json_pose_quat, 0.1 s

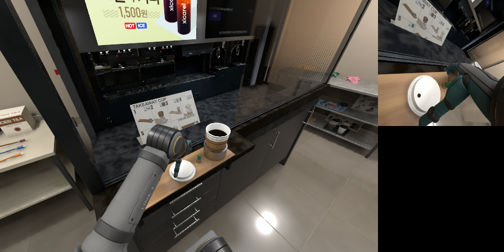R 331 -73 251, -2 -6 -100, 63 -78 4, 81, tips 13 -23 96, 18 101 97, 3 102 98. Base. Camera 13 111 651, 69 -46 -56, -55 -83 0
{"arm": {"position": [0.331, -0.073, 0.251], "rotation": [0.026, 0.943, 0.332, -0.018], "gripper": 0.081, "thumb": [0.013, -0.023, 0.096], "index": [0.018, 0.101, 0.097], "middle": [0.003, 0.102, 0.098]}, "base": [0.000, 0.000, 0.000]}

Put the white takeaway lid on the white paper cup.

{"arm": {"rotation": [0.025, 0.943, 0.333, -0.017], "thumb": [0.012, -0.023, 0.096], "index": [0.018, 0.101, 0.096]}}
